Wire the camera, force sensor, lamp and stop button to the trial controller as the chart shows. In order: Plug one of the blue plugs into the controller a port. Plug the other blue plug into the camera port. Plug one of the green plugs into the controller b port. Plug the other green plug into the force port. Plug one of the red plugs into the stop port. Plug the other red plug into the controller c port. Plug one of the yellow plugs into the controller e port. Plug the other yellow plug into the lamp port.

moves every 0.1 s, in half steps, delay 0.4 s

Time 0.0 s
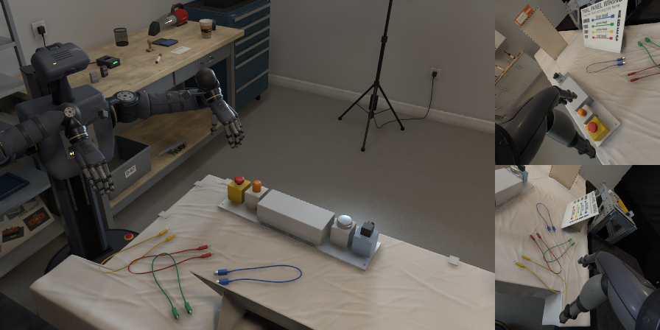C533 R384693533500600500567500426096t515488623i521606624m504606625r487607622l472604602e306655499 L478690595500600500432500574097t515512623i521394624m504394625r487393622l472396602e456689678

hold
L495502488498498499500
L488508471496496501500
L479516447492492504500
L474520426490488505500
L469524414488486505500
L467524409489486503500
L465524409487486502500
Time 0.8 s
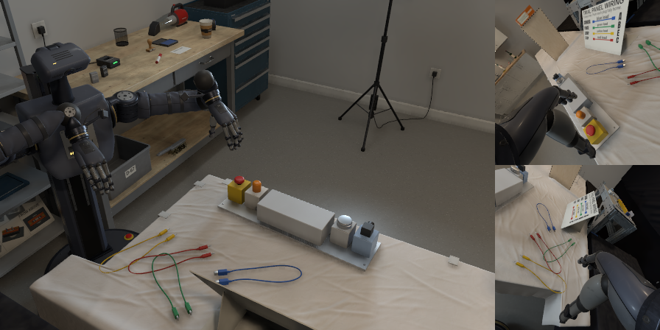C533 R384692533500600500567500426096t515488623i521606624m504606625r487607622l472604602e306655499 L476691591499600498431501572097t515512623i521394624m504394625r487393622l472396602e456690676

L465524409487484502500
L464526410486484504500
L466524411487484502500
L466524411487484502500e494510427
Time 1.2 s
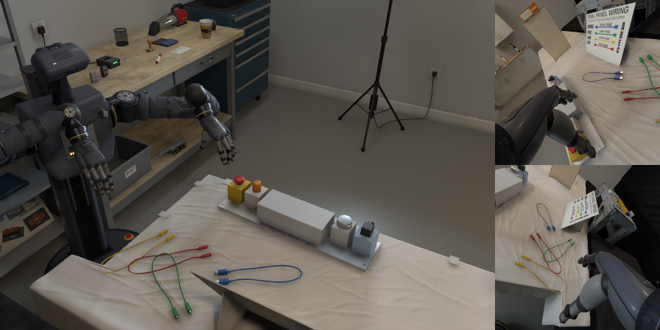C533 R384693533500600500567500426096t515488623i521606624m504606625r487607622l472604602e306655499 L469696572497599489424505565097t515512623i521394624m504394625r487393622l472396602e459693663

L466524411487484502500e490514427
L466524411485486501500e484516421
L464526410485486499500e479518422
L472522426489486501500
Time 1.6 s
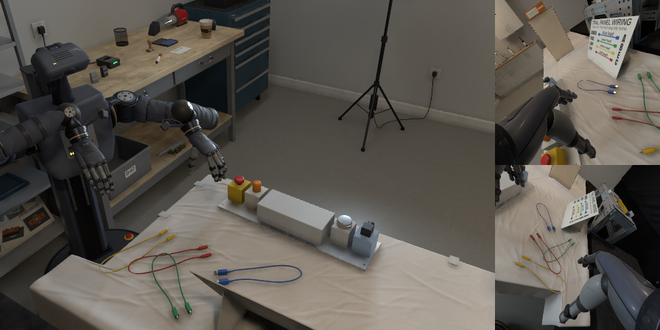C533 R384693533500600500567500426096t515488623i521606624m504606625r487607622l472604602e306655499 L462701553497598479417509554097t515512623i521394624m504394625r487393622l472396602e459697646

L479514447492490499500
L487508468494494500500
L492504485
L497502495
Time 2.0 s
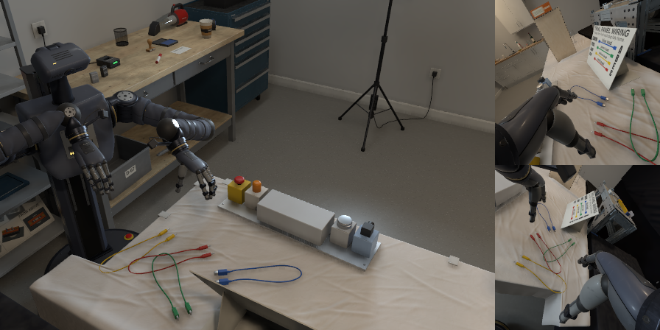C533 R384692533500600500567500426096t515488623i521606624m504606625r487607622l472604602e306655499 L455707533499595470411513544097t515512623i521394624m504394625r488393622l472396602e456700630

hold
hold
hold
B500500504
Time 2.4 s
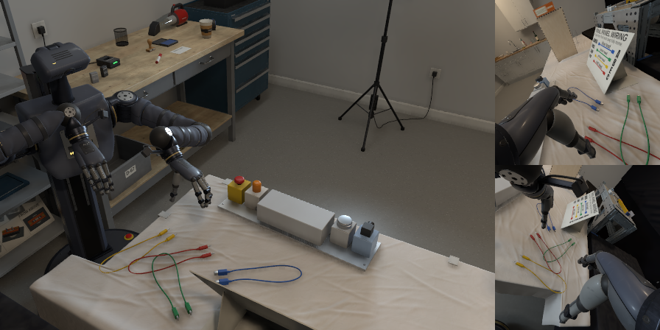C533 R384693533500600500567500426096t515488623i521606624m504606625r487607622l472604602e306655499 L452708527499594467409514540097t515512623i521394624m504394625r487393622l472396602e453702623

B500500510
B500500518
B500500525
B500500531
B500500537
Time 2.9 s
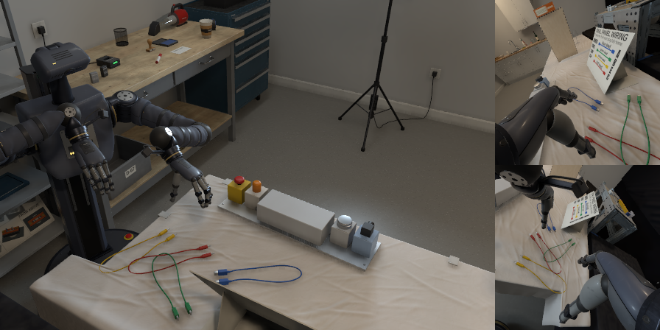C533 R385693534500600500568500427096t515488623i521606624m504606625r487607622l472604602e307655499 L453708528500594467409514539097t515512623i521394624m504394625r487393622l472396602e453702623

L502498501 B500500544
R501500503 B500500550
L501500503 B500500555
L501500503500498500500 B500500560
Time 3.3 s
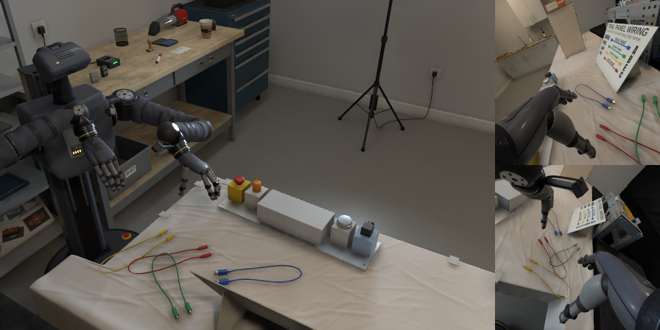C533 R392693539500600500573500432096t515488623i521606624m504606625r487607622l472604602e315655498 L460708538502594467406514532097t515512623i521394624m504394625r487393622l472396602e453702632

L499500502 B500500565
B500500569
L499500502 B500500573
B500500577
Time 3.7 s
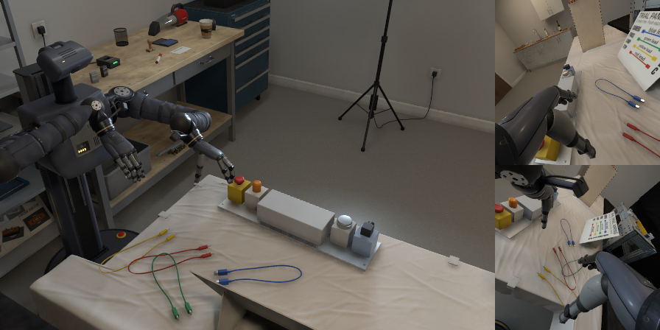C533 R404693550500600500583500444096t515488623i521606624m504606625r487607622l472604602e334655498 L472708560507594467403514518097t515512623i521394624m504394625r487393622l472396602e451702650

B500500580
R499498502 B500500583
B500500584
B500500586
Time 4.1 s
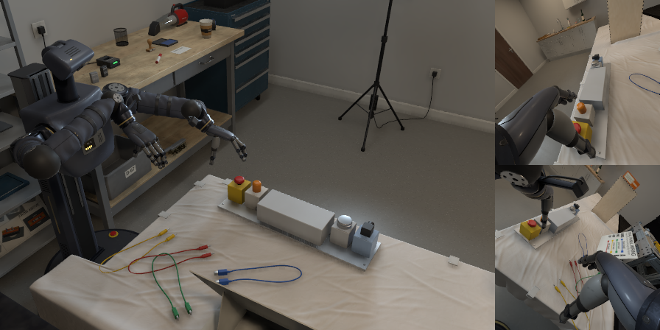C533 R418693568500600500593500462096t515488623i521606624m504606625r487607622l472604602e359655503 L483708592514594470401514496097t515512623i521394624m504394625r487393622l472396602e444702675

B500500587
R500500500 B500500587
B500500586
B500500586
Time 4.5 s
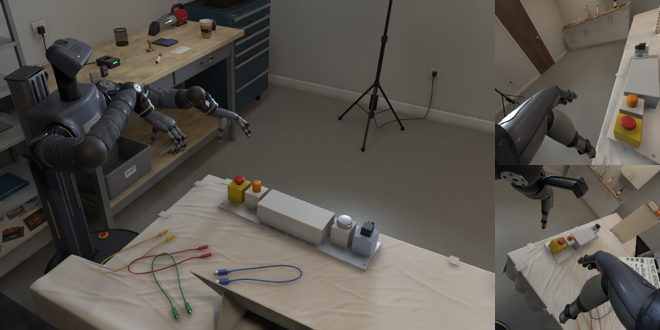C533 R430692593500600500599500486096t515488623i521606624m504606625r487607622l472604602e388655515 L486708632521594474405514472097t515512623i521394624m504394625r487393622l472396602e428702703

B500500585
B500500582
B500500579
B500500577
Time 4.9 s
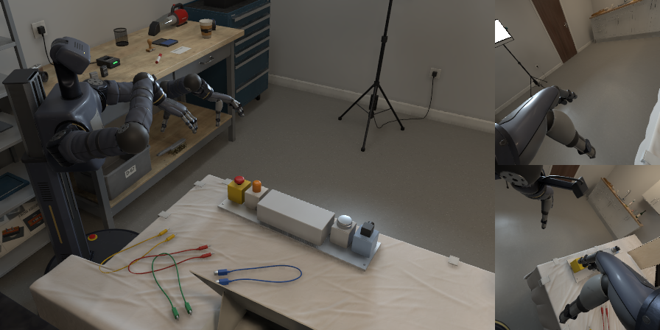C533 R435693621500600500599500512096t515488623i521606624m504606625r487607622l472604602e414655535 L480708673527594480415514449097t515512623i521394624m504394625r487393622l472396602e406702726

B500500573
B500500569
B500500564
B500500560
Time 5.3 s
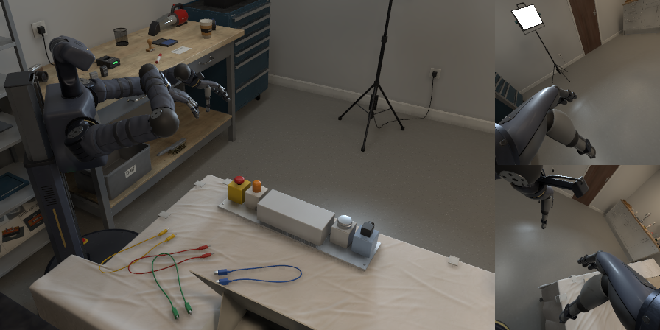C533 R433693648500600500594500535096t515488623i521606624m504606625r487607622l472604602e434655560 L464708709531594487430514430097t515512623i521394624m504394625r487393622l472396602e379702743

B500500554
L501500498 B500500548
R501500498 B500500542
B500500536
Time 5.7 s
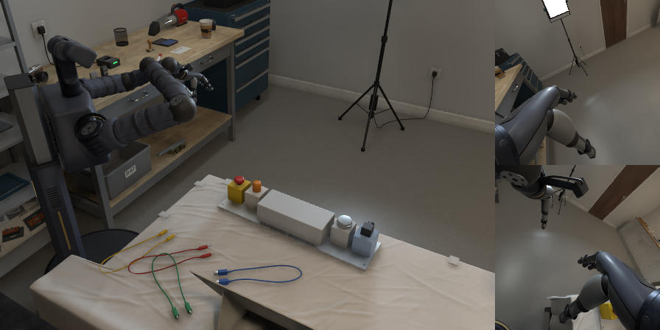C533 R426693669500600500585500553096t515488623i521606624m504606625r487607622l472604602e445655584 L444708735533594494445514418097t515512623i521394624m504394625r487393622l472396602e353702752

B500500530
B500500523
R501500498 L503498499 B500500516
R501500496 L503498497 B500500509
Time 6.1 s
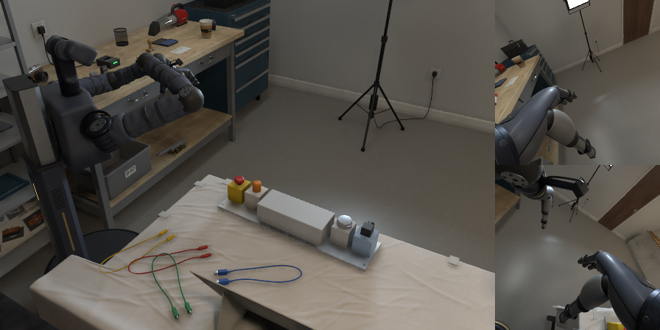C533 R419693682500600500577500564096t515488623i521606624m504606625r487607622l472604602e450655602 L428708750533594498457514411097t515512623i521394624m504394625r487393622l472396602e335702755

B501500504
B505500501
B511500499
L501502503500502500500 B518500499
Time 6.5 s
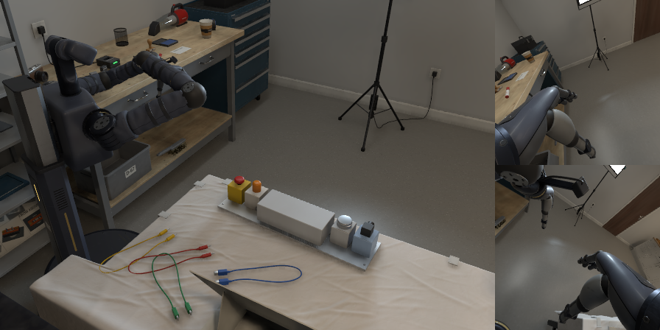C533 R415693688500600500572500569096t515488623i521606624m504606625r487607622l472604602e451655611 L420708757533594500463514408097t515512623i521394624m504394625r487393622l472396602e326702755

L503504503 B524500499
L501502503500500500500 B531500500
B537500500
L502502501 B543500500
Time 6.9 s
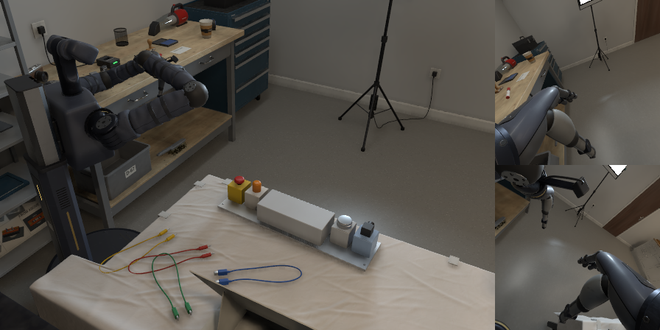C533 R417692690500600500572500569096t515488623i521606624m504606625r487607622l472604602e453655613 L422708758534594501463514408097t515512623i521394624m504394625r487393622l472396602e326702757

B548500500
B553500500
B557500500
B562500500
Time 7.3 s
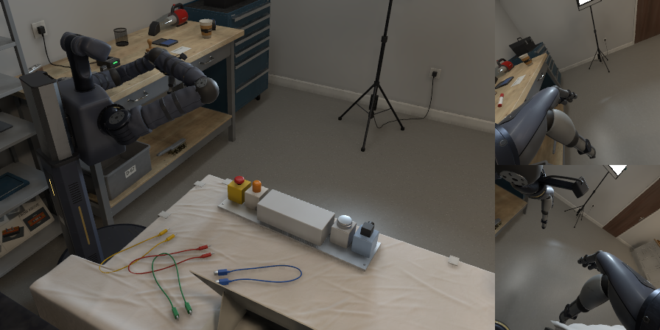C533 R427692700500600500572500569096t515488623i521606624m504606625r487607622l472604602e462655622 L432708768534594501463514408097t515512623i521394624m504394625r487393622l472396602e335702765

B566500500
B568500500
B570500500
B573500500
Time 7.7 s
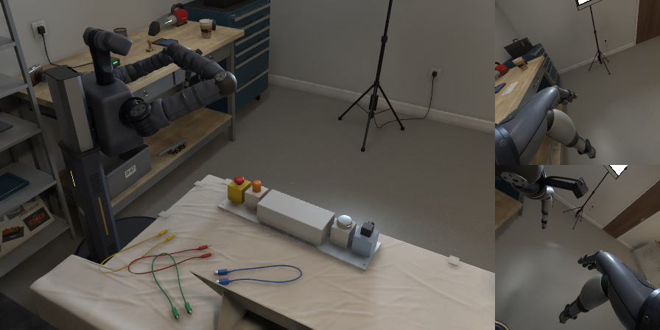C533 R442692713500600500572500569096t515488623i521606624m504606625r487607622l472604602e478655637 L447708782534594501463514408097t515512623i521394624m504394625r487393622l472396602e351702781

B574500500
B575500500
B575500500
B574500500
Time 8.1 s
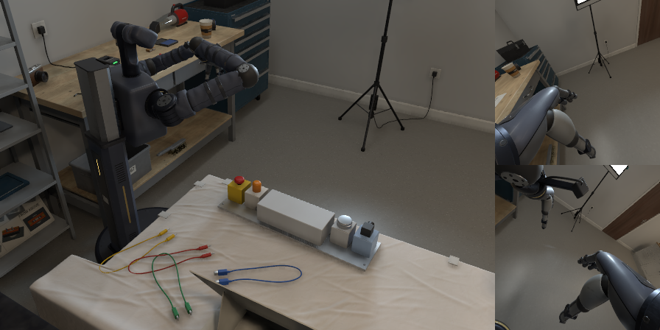C533 R465693736500600500572500569096t515488623i521606624m504606625r487607622l472604602e499655657 L470708805534594501463514408097t515512623i521394624m504394625r487393622l472396602e372702801

B573500500
B571500500
B569500500
B566500500
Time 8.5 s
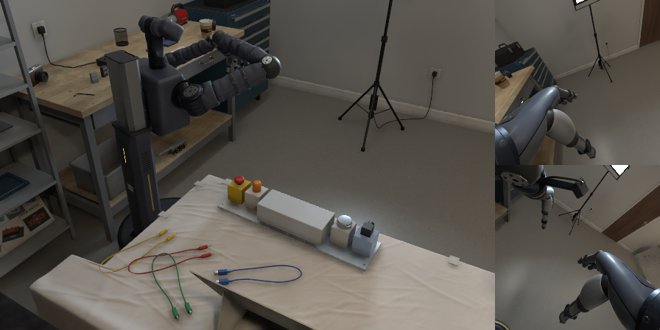C533 R488693758500600500572500569096t515488623i521606624m504606625r487607622l472604602e522655679 L493709827533594501463514408097t515512623i521394624m504394625r487393622l472396602e395702823

L498498499 B562500500
B558500500
B554500500
B549500500
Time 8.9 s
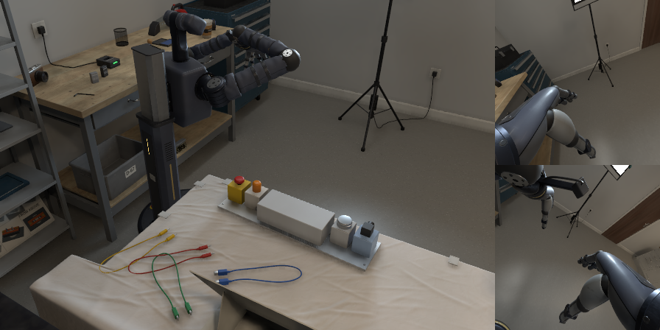C533 R508693777500600500572500569096t515488623i521606624m504606625r487607622l472604602e544655700 L513709845533594501463514408097t515512623i521394624m504394625r487393622l472396602e417702844

B543500500
B538500500
B532500500
B525500500
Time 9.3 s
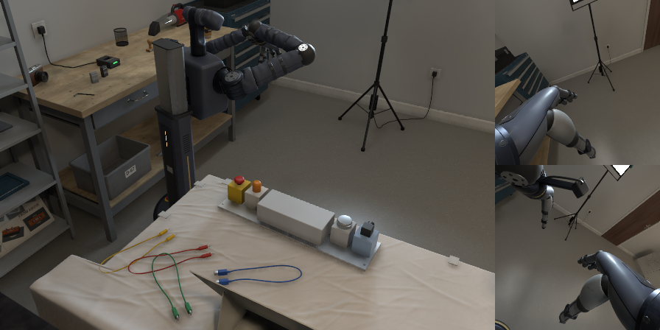C533 R526693794500600500572500569096t515488623i521606624m504606625r487607622l472604602e562655717 L531708863533594501463514408097t515512623i521394624m504394625r487393622l472396602e435702861

B519500500
B513500500
hold
B501500498
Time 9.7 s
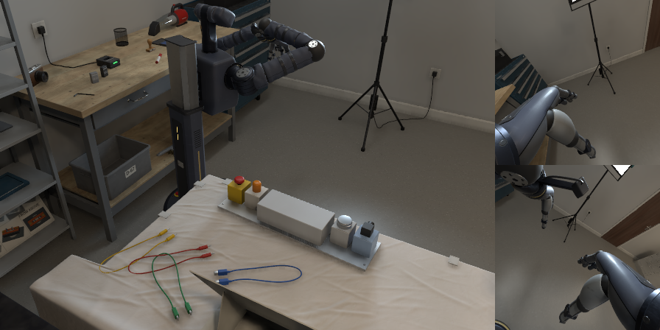C533 R539693807500600500572500569096t515488623i521606624m504606625r487607622l472604602e574655729 L544709875533594501463514408097t515512623i521394624m504394625r487393622l472396602e447702873

B501500495
B503500490
B505500485
B507500480
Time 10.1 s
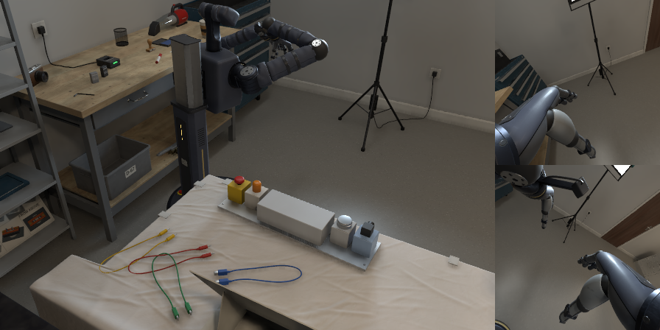C533 R542693810500600500572500569096t515488623i521606624m504606625r487607622l472604602e578655733 L547709878533594501462514408097t515512623i521394624m504394625r487393622l472396602e451702877

L503500499 B509500475
B510500471
B511500467
B513499463
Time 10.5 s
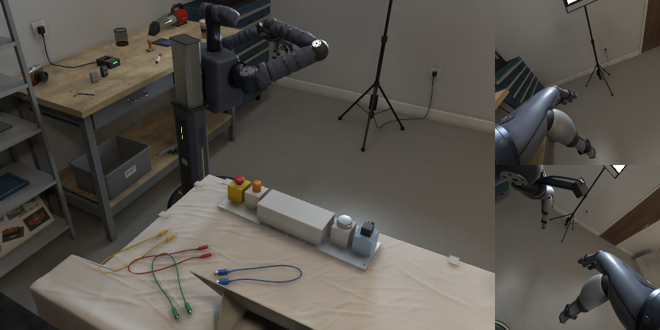C533 R545693808500600500574500567096t515488623i521606624m504606625r487607622l472604602e578655730 L552708876534594500460514410097t515512623i521394624m504394625r487393622l472396602e455702877

L501500498 B514499459
R503500499 B516499455
B517499452
B518499447
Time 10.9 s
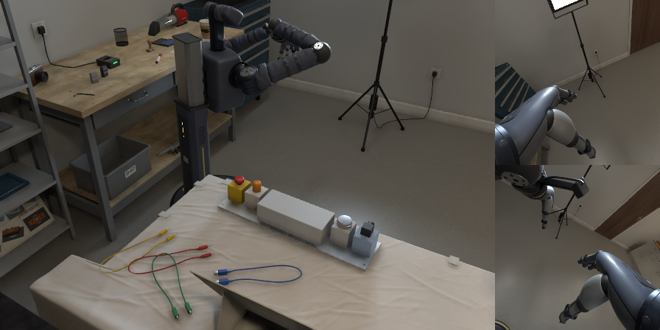C533 R553693802500600500580500560096t515488623i521606624m504606625r487607622l472604602e580655723 L567708869533594497452514414097t515512623i521394624m504394625r487393622l472396602e469702879

B519499444
B521499440
R501500498 B523499437
L503500499 B524498433
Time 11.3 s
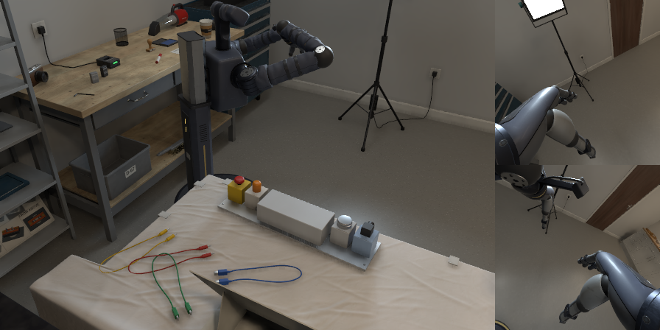C533 R565693792500600500588500548096t515488623i521606624m504606625r487607622l472604602e580655710 L588708856533594492440514421097t515512623i521394624m504394625r487393622l472396602e492702880

B524498430
B525498428
B526498426
B527498423
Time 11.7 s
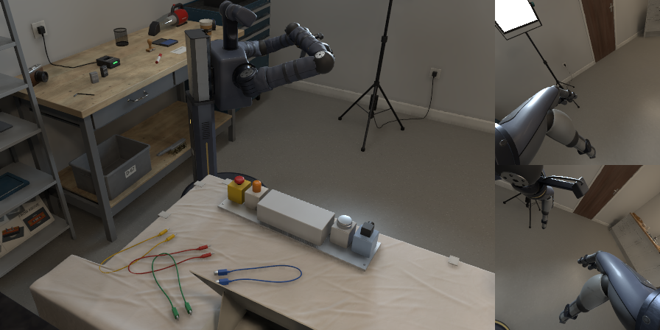C533 R577692778500600500594500534096t515488623i521606624m504606625r487607622l472604602e579655693 L609708839531594487429514431097t515512623i521394624m504394625r487393622l472396602e521702876

B527498421
B528497419
B529497417
B530497417
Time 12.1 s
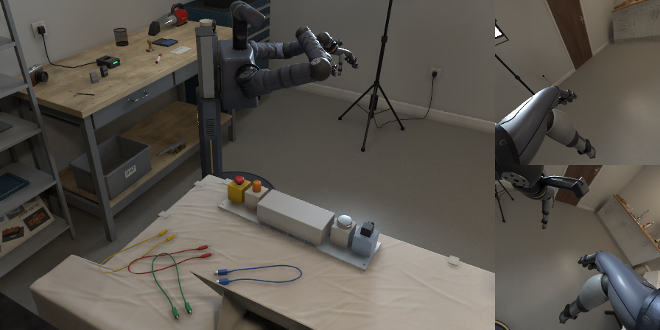C533 R590693754500600500599500510096t515488623i521606624m504606625r487607622l472604602e572656674 L636708805527594480414514451097t515512623i521394624m504394625r487393622l472396602e556702864

B530497416
B530497414
B530497414
B530497413
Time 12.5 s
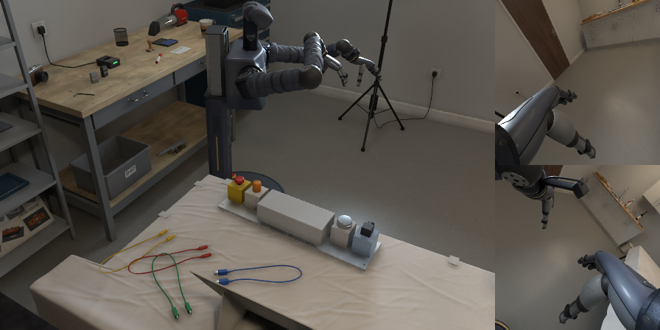C533 R597693730500600500599500489096t515488623i521606624m504606625r487607622l472604602e560656654 L653708770522594475406514470097t515512623i521394624m504394625r487393622l472396602e591702843

B531497412
R498500499 B531497412
B531497413
B530497413
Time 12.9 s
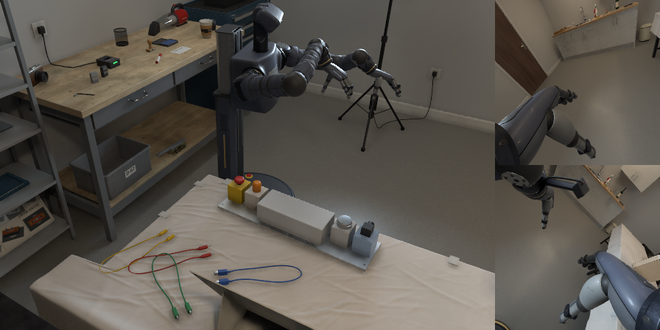C533 R597693698500600500592500461096t515488623i521606624m504606625r487607622l472604602e543656636 L662708720514594469401514499097t515512623i521394624m504394625r487393622l472396602e621702811

L496498499 B530497413
B530497414
B529497415
B529497417
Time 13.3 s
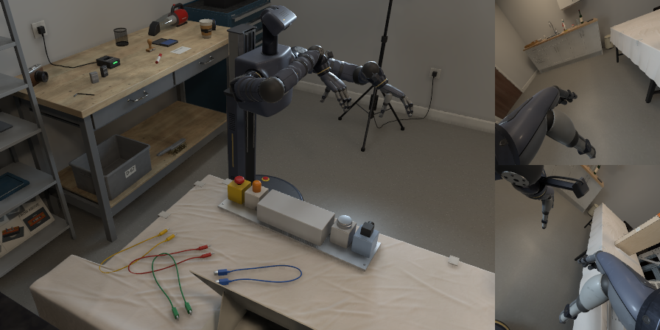C533 R591693672500600500580500440096t515488623i521606624m504606625r487607622l472604602e521656624 L660709678506594467403514522097t515512623i521394624m504394625r487393622l472396602e642702772

B528497418
B528497421
B527497423
B527497426
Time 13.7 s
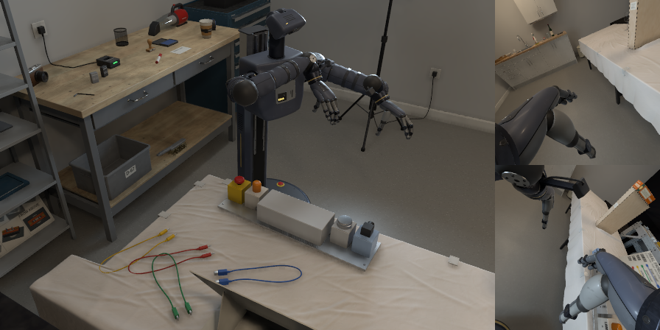C533 R577693646500600500562500422096t515488623i521606624m504606625r487607622l472604602e497656617 L645708634497594467412514546097t515512623i521394624m504394625r487393622l472396602e652702730

L501500503 B525497428
B524497432
R499498502 B523497435
B523497439
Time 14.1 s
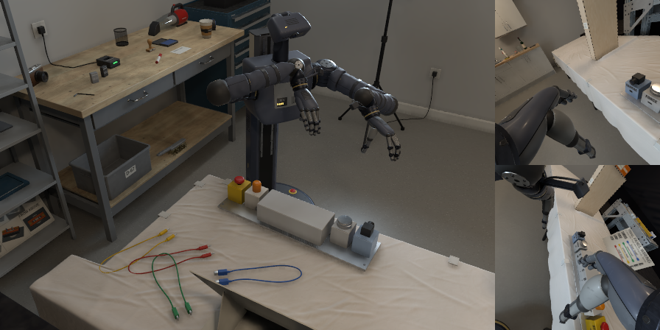C533 R556693624500600500539500408096t515488623i521606624m504606625r487607622l472604602e474656617 L618708594489594469428514568097t515512623i521394624m504394625r487393622l472396602e652702688

B521498443
B520498447
B519498449
B518498451
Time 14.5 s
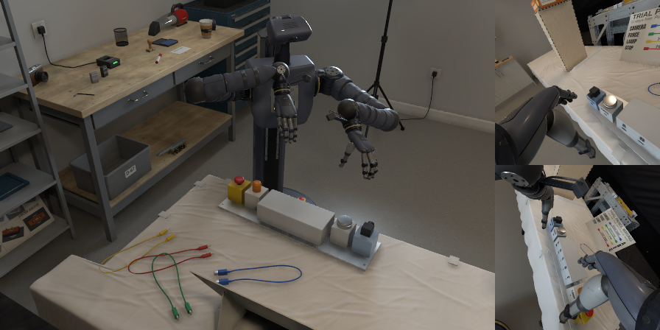C533 R535693611500600500518500402096t515488623i521606624m504606625r487607622l472604602e454656622 L590708569482594472444514582097t515512623i521394624m504394625r487393622l472396602e643702653

R500500500 B516498456
L502498501 B514498460
B513498464
B512498467
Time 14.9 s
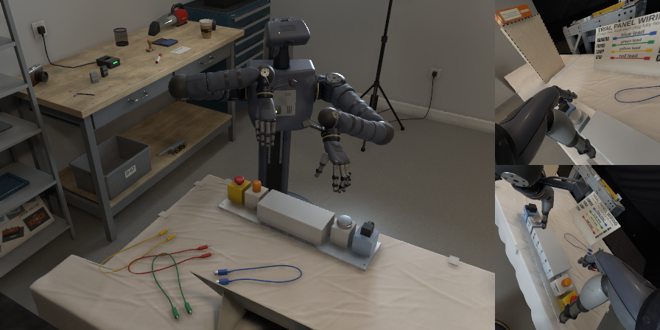C533 R517692603500600500501500400096t515488623i521606624m504606625r487607622l472604602e438656629 L564708553477594475459514590097t515512623i521394624m504394625r487393622l472396602e630702626

L500500500 B511498471
B509499476
R502500501 B507499480
B506499483
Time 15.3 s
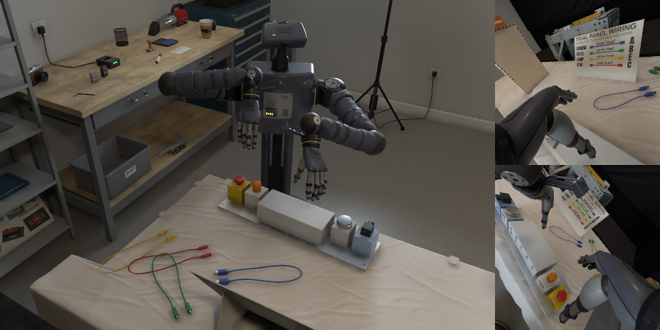C533 R503692600500600500488500401096t515488623i521606624m504606625r487607622l472604602e428656636 L543708544475594478471514595097t515512623i521394624m504394625r487393622l472396602e617702607

R504498501 L504498501 B504499485
L502500501 B503499490
B501499494
hold
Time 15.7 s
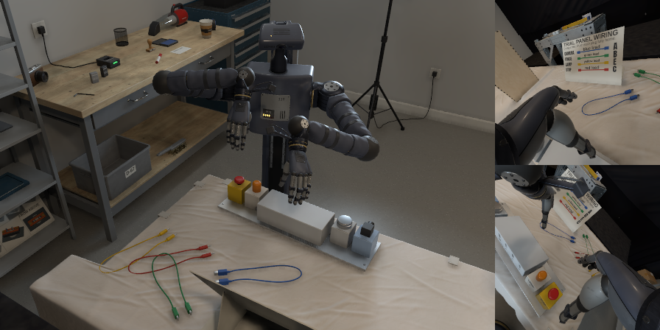C533 R495693599500600500481500402096t515488623i521606624m504606625r487607622l472604602e422656640 L531708540473594480478514596097t515512623i521394624m504394625r487393622l472396602e609702597

hold
hold
hold
hold
